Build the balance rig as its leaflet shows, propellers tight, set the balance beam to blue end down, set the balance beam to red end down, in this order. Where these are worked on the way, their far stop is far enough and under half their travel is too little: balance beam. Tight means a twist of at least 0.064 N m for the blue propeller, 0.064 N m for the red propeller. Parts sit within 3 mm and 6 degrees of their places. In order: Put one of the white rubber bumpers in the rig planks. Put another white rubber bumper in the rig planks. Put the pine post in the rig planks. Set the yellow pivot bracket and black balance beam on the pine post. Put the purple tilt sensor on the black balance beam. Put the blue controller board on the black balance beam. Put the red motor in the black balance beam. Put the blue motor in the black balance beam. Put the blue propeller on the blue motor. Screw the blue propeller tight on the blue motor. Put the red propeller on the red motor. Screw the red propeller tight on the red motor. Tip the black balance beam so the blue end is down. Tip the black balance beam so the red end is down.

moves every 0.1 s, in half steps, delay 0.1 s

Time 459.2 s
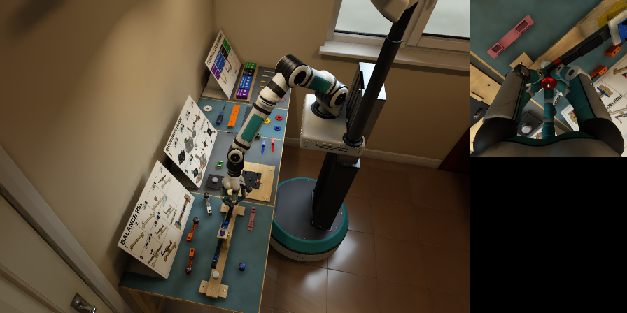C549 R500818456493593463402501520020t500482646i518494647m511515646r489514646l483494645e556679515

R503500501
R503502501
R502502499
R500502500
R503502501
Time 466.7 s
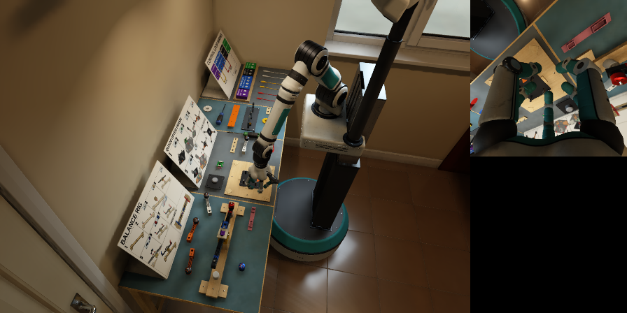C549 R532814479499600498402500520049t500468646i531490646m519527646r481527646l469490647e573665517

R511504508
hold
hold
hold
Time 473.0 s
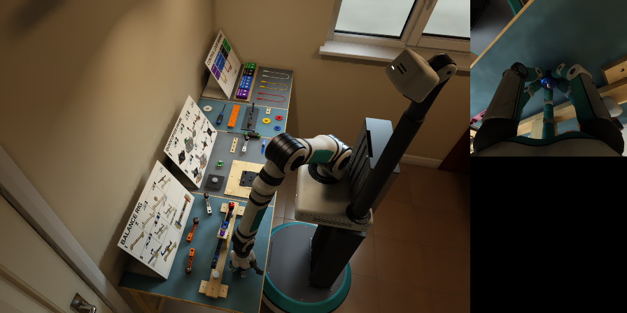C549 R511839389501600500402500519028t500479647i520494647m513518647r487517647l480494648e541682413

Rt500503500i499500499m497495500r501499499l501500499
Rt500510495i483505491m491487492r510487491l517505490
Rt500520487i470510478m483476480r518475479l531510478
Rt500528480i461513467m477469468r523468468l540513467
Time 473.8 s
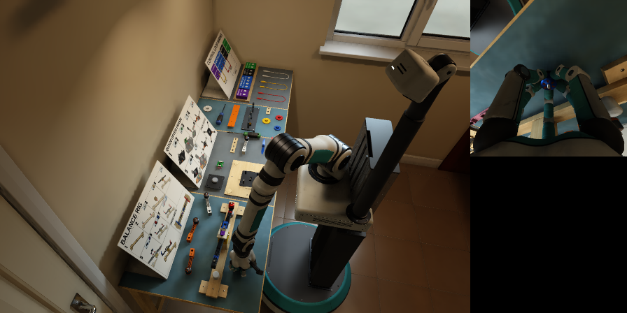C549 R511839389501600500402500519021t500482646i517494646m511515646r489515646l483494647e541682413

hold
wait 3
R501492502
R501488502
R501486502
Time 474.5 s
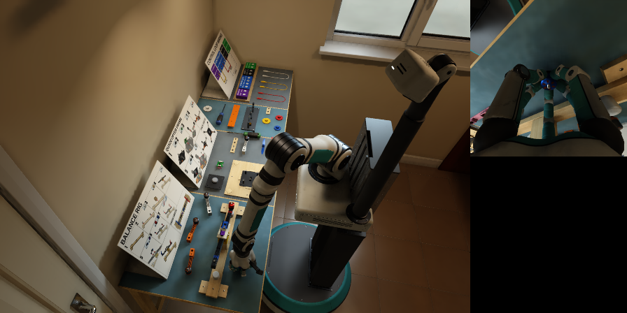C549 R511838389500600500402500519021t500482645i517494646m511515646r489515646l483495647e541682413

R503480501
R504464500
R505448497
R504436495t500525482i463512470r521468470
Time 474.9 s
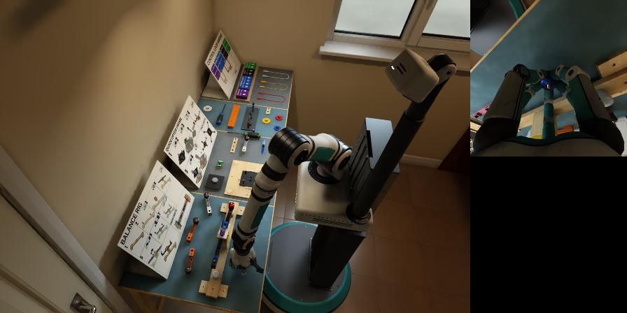C549 R511833388500600500402500519021t500482645i517494646m511515646r489515646l483495647e543678415

R503432492498500501500
R500430491492500502500
R500430491487500502500
R502432490485500501500
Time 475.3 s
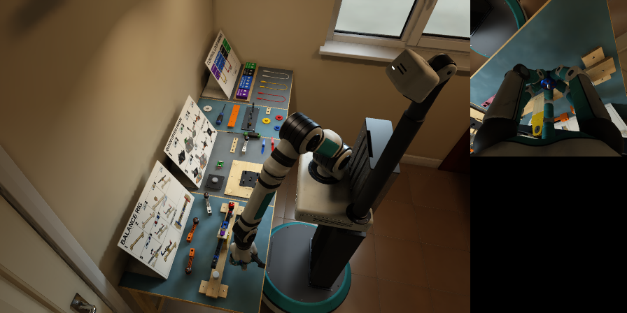C549 R511818386499600496402500519021t500482645i517494646m511515646r489515646l482494647e551668421

R504434487485500501500
R502434486487500502500
R498434487487500502500
R490432489487500502500
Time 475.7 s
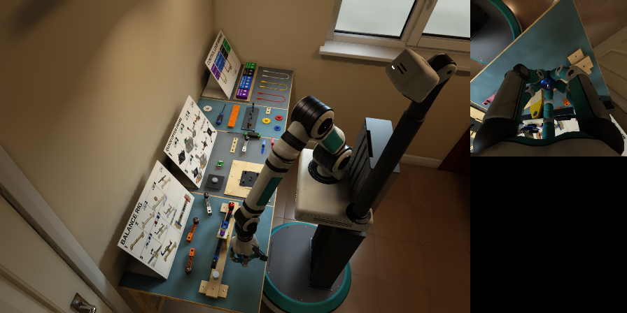C549 R512803383498599486402500519021t500482645i517494646m511515646r489515646l482494647e559659429

R485432492487500502500
R477434494487500502500
R471438497487500500500
R462446499485500501500
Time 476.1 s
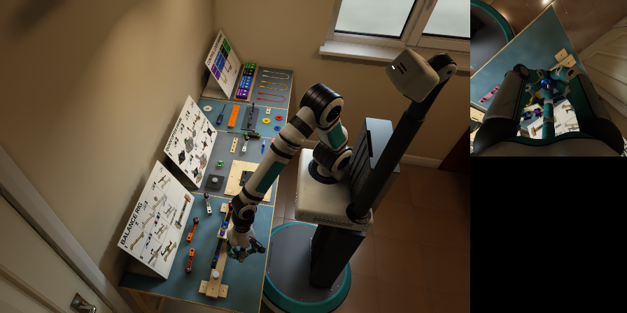C549 R507789380496597476402501519021t500482645i517494646m511515646r489515646l482494647e566654436

R453458499486500503500
R442474500490500503500
R437490500494500501500
R442502500
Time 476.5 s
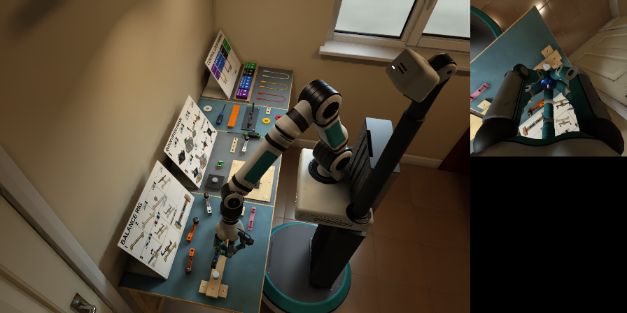C549 R495781380495594468402501518021t500482645i517494646m511515646r489515646l482494647e565653439

R453508501498500501500
R468508503
R479506504
Ri464512471m478470470r520468471l538514468
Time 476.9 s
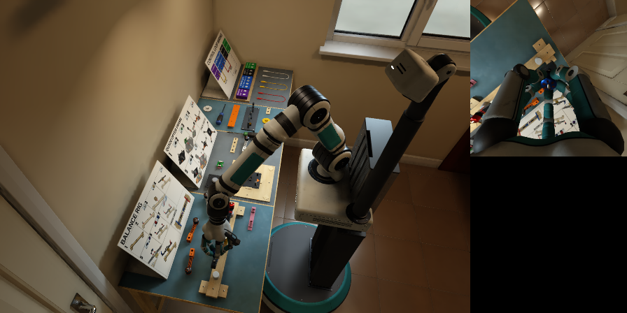C549 R486783380495594466402502518021t500482645i517494646m511515646r489515646l482494647e557657438

R499500503
hold
hold
R503502501
R503506501
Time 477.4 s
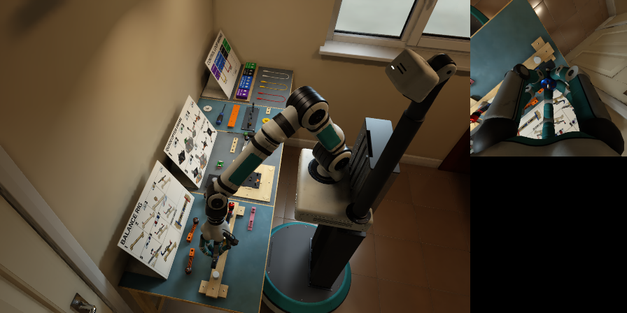C549 R485783380495594466402501518021t500482645i517495646m511515646r489515646l482495647e556658438

R503508501
R502508499
R502508499
R502508499
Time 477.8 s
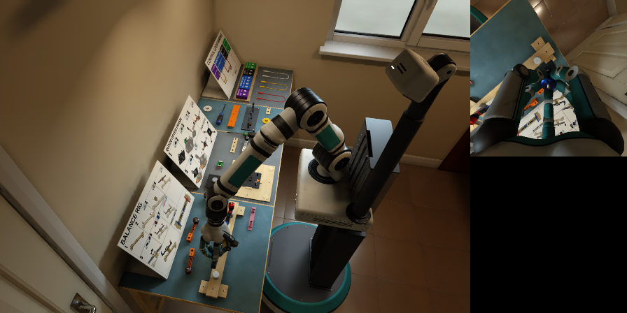C549 R485786379495594466402501518021t500482645i517495646m511515646r489515646l482495647e555659437

R502508499
R502510499
R503510501t500525483m477470469
R503508501
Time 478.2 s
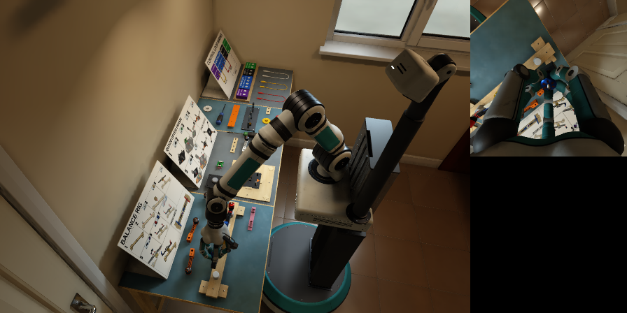C549 R484788379495594466402502518021t500482645i517495646m511515646r489515646l482495647e554660436

R503504501
hold
hold
R502498499
R504498498
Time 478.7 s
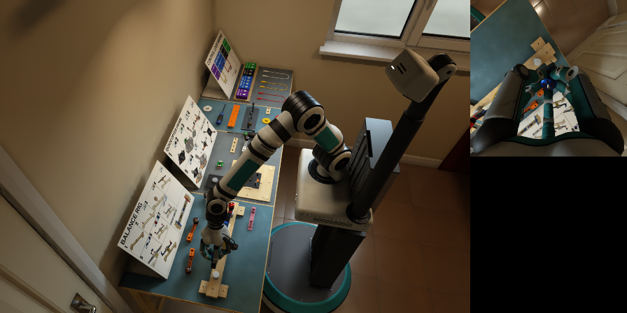C549 R484790379495594466402501518021t500482645i517495646m510515646r489515646l482495647e553660435

R504500498
R504502498
R504504498
R502504499
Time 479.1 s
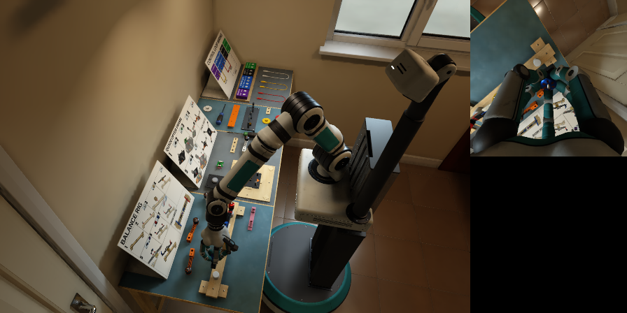C549 R485790378495594466402501518021t500482645i517495646m510515646r489515646l482495647e553661435

R502502499
R502502499
R502502499
R503502501
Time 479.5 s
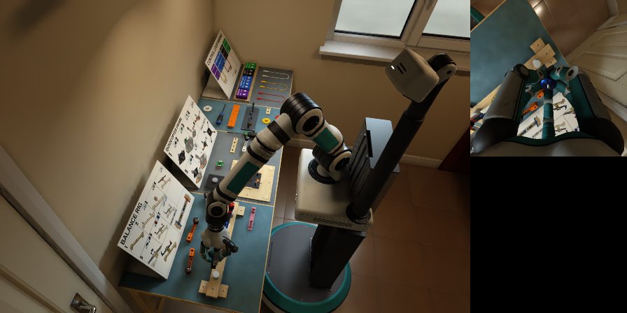C549 R484792377495594466402501518021t500482645i517495646m510515646r489515646l482495647e552661434

hold
hold
R501498502t499525483i464511472
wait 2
R502502499503500501500
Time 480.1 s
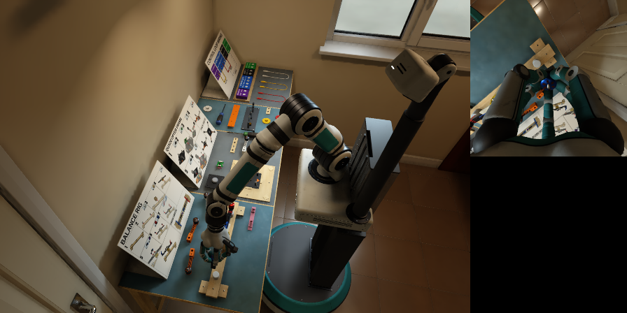C549 R484792377495594466402501518021t500482645i517495646m510515646r489515646l482495647e551662434

R501508497506500499500
R500510496508500498500
R498510496508500498500
R500510496509500500500
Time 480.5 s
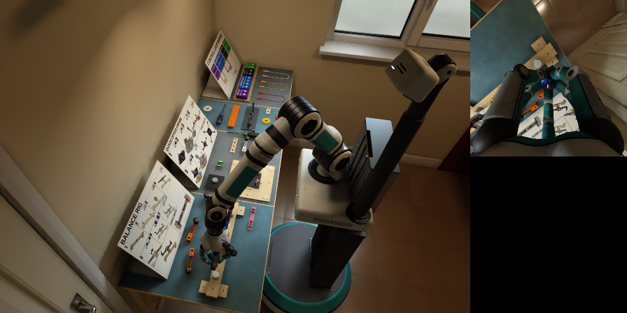C549 R484794376496596471402502518021t500482645i517494646m510515646r489515646l482494647e550663432

R500512496511500499500
R500514496510500497500
R499516494510500497500
R499516494513500498500
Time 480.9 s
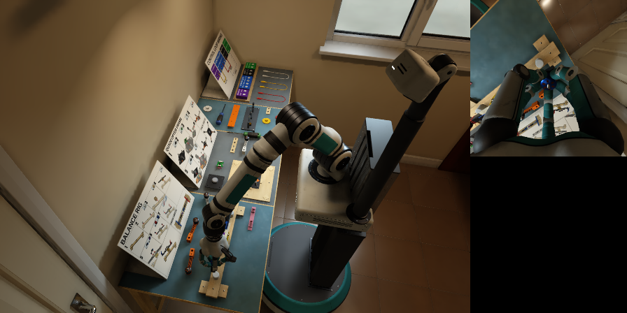C549 R484797375498598478402502518021t500482645i517494646m511515646r489515646l482494647e548666429

R499516494513500498500
R499516494513500498500
R497514495511500499500
R498514496511500499500
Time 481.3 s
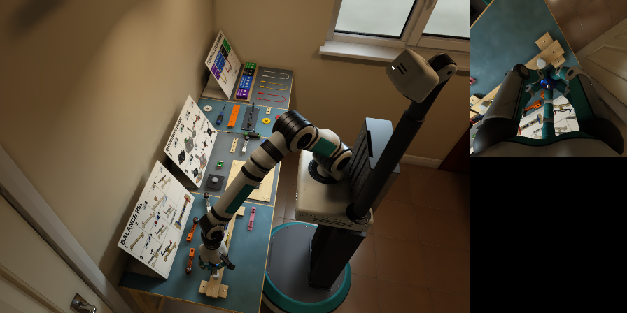C549 R484801373500599488402502519021t500482645i517494646m510515646r489515646l482494647e546670424

R498514496511500499500
R500512496509500500500
R501510497508500498500
R501508497506500499500
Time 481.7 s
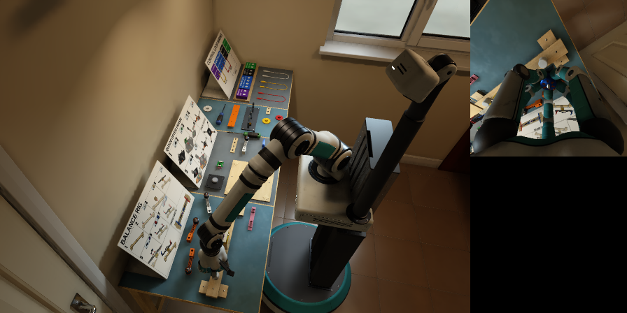C549 R483805372501600496402501519021t500482645i517494646m510515646r489515646l482494647e544673421

R499506498504500500500
R500502500
R500498500500500500500
hold
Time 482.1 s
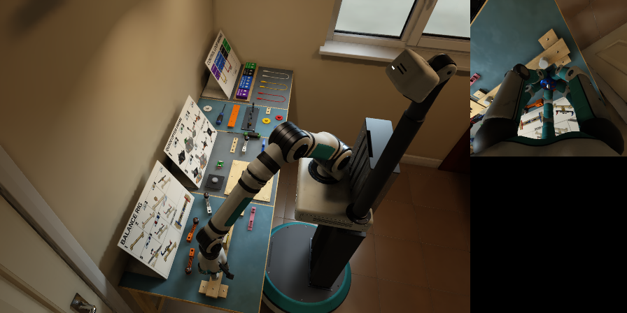C549 R483806372502600500402502519021t500482645i517494646m510515646r489515646l482494647e543676419

hold
R500502500503500501500
R500506500504500500500
R500508500506500499500
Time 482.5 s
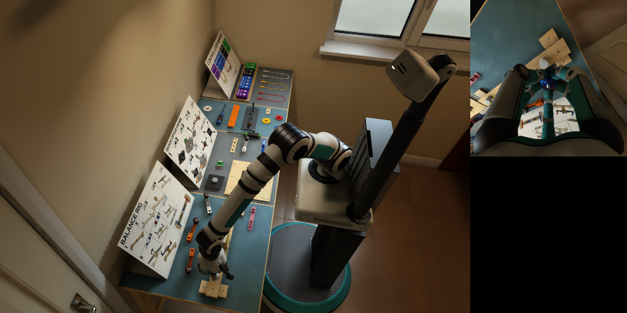C549 R483807372502600502402501519021t500482645i517494646m510515646r489515646l482494647e543676418

R500510500508500498500t499526483i465511473m478470469l538514467
R499512498508500498500t499526483
R499514498508500498500t499526482
R499516498511500499500
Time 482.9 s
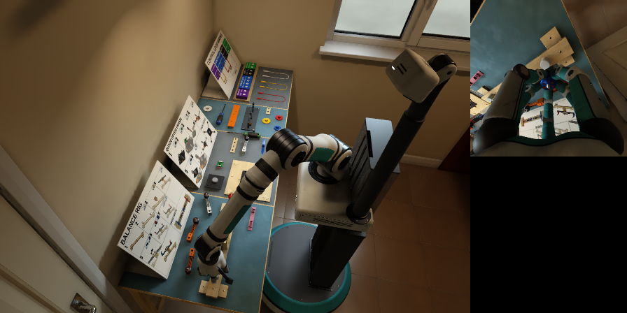C549 R483810372503600508402502519021t500482646i517494646m510515646r489515646l482494647e542680415

R501516497513500498500
R502516499511500499500
R502516499511500499500
R502516499513500498500
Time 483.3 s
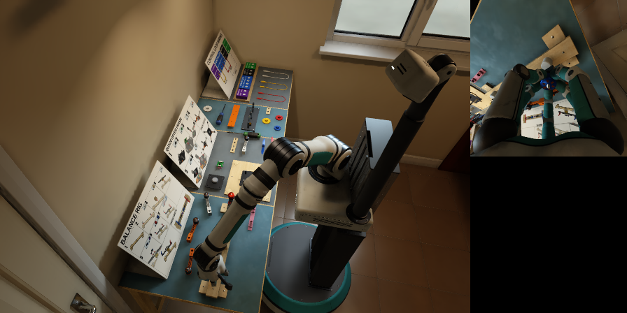C549 R483814371505598517402501519021t500482646i517494646m511515646r489515646l482494647e540685411

R503516501512500496500
R503514501510500497500
R503514501509500500500
R501514502509500500500
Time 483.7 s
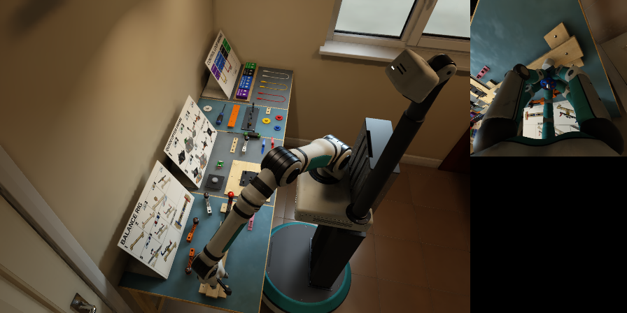C549 R483817371507596526402502520021t500482646i517494646m510515646r489515646l482495647e538691408

R501512502508500498500
R502510504508500498500
R502508504506500499500t499526482r520468472
Rt499526482
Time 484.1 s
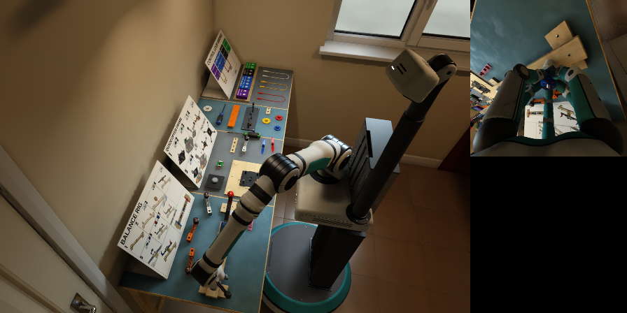C549 R483820372508594533402502520021t500482646i517494646m511515646r489515646l482495647e537696405

R502500504t499526482
Rt499526482
Rt499526482
Rt499526482
R502500504t499526482
R504502503t499526482
Rt499526482
R503504505499500498500t499526482l539513467
R502506504t499526482
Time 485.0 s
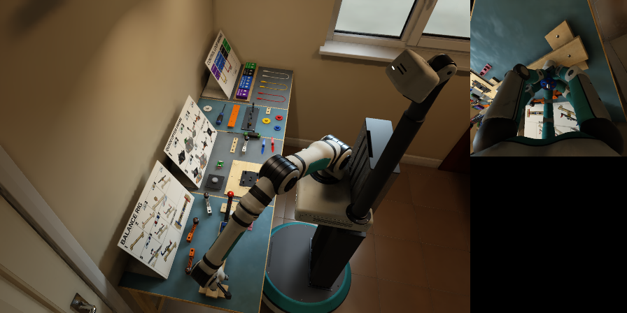C549 R483821372508594533402502520021t500482646i517494646m511515646r489515646l482495647e537697405

R502508504t499526482
R503508505t499526482
R503510505t499526482
Rt499526482
Rt498526482
Rt498526482
Rt498526481m479471470
Rt498526481
R502510508t498526481
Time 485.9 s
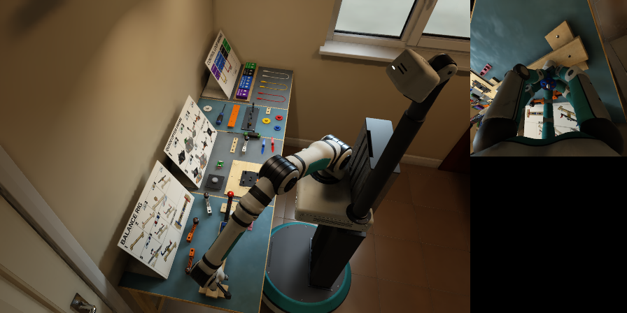C549 R483821372509594533402502520021t500481645i517494646m511514645r489514646l482494647e537698405

R502512508t498526482
R502514508t498526482
Rt498526483i466511474r520469473
R503514510t500526482i463513469m479471472r523470470l538513468
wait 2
R502510508
R501504506
R501500506
R502498504
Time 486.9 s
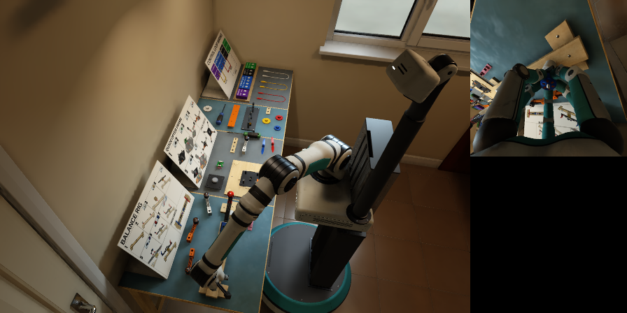C549 R483821372509594533402502520021t500481645i517494646m511514645r489514646l482494647e537698405

R502498504
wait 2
Rt500514492i479507487m488484488r513483488l522507487
Rt500499500i499500500m500499500r500499500l501500500
Ri501500500m500501500r500501500l499500500
hold
